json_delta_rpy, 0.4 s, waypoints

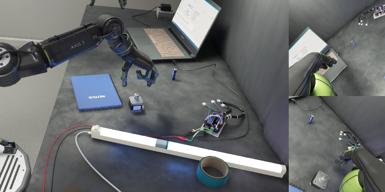R 691 -110 115, 0 0 -100, 97 22 -1, 67, tips 15 7 125, 23 92 126, 6 87 125, -10 40 65, -21 39 59. L 574 200 260, 0 0 -100, -100 0 0, 96, tips 15 12 123, 21 -106 124, 4 -106 125, -13 -107 122, -28 -104 102. Camera 614 -959 644, 10 82 -56, 99 -5 11

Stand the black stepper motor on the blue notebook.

{"right": {"position": {"x": 5.8, "y": 6.4, "z": -18.9}, "rotation": {"roll": 0.1, "pitch": -0.4, "yaw": -0.1}, "grip": 0.58, "thumb": {"thumb_x": 0.4, "thumb_y": 10.6, "thumb_z": -1.0}, "index": {"index_x": 0.0, "index_y": -7.9, "index_z": -0.1}, "middle": {"middle_x": 0.1, "middle_y": -6.4, "middle_z": 0.0}, "ring": {"ring_x": 0.0, "ring_y": -0.1, "ring_z": -0.9}, "little": {"little_x": 0.3, "little_y": -0.1, "little_z": -0.9}}}
